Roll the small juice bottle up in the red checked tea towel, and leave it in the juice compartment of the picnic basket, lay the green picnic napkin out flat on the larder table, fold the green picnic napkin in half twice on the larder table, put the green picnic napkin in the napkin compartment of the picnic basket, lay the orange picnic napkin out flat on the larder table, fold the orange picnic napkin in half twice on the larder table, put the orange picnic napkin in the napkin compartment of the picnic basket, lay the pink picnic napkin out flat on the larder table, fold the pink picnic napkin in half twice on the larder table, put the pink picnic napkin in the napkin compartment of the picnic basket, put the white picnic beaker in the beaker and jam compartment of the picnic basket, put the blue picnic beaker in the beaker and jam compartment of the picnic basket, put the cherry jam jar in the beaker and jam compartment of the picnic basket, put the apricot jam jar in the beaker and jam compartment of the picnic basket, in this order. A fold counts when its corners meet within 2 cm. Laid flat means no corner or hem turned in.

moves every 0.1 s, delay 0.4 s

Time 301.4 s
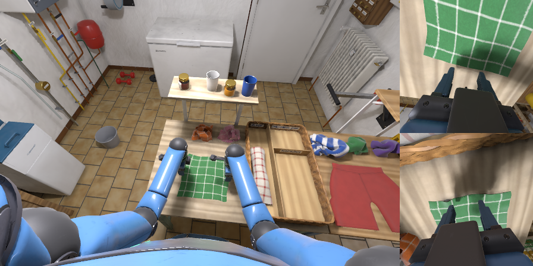C553 R537717344500600500488500401056e551650266 L478716353500600500489500401056e454650277 E506554

R500503500 L501504499
R500506499 L502507499
R500509499 L502510500
R500512498 L503513499
R500513498 L503513498
R500512498 L502513498
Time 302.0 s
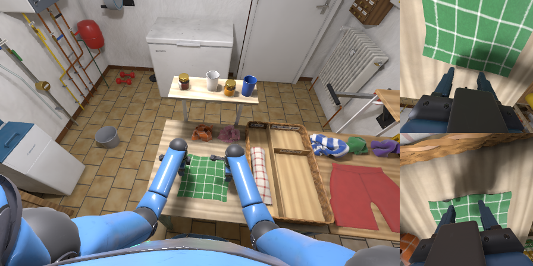C553 R537718344500600500488500401056e551650266 L478717352500600500489500401056e454650276 E506554

R500510498 L502510498
R500507498 L502507498
R500504499 L501504499
R500502499
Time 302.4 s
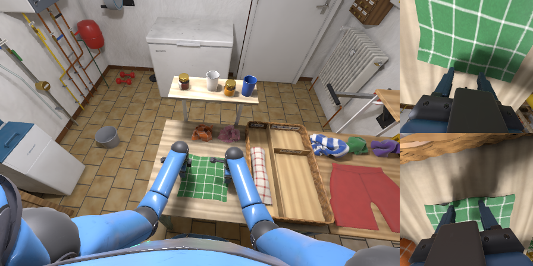C553 R537723343500600499488499401056e550650266 L479723352500600500489500401056e455649277 E506554

L500500500
hold
hold
R500500500
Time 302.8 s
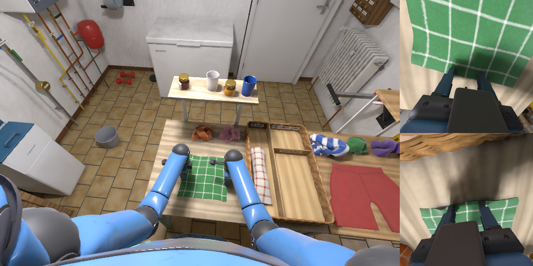C553 R537726342500600500488500401056e550650266 L480726351500600500489500401056e455649277 E506554

R500503500 L500503499
R500506500 L500506499
R500505500 L500506500
R500504500 L500505500
hold
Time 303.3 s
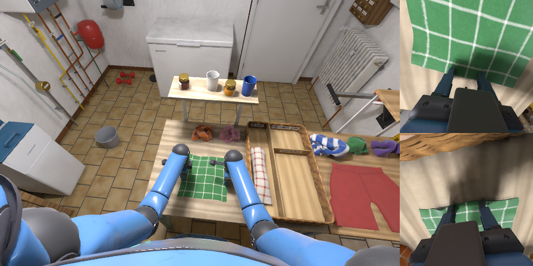C553 R537727342500600500488500401056e550650266 L480727351500600500489500401056e455649277 E506554

L500504500
hold
hold
hold
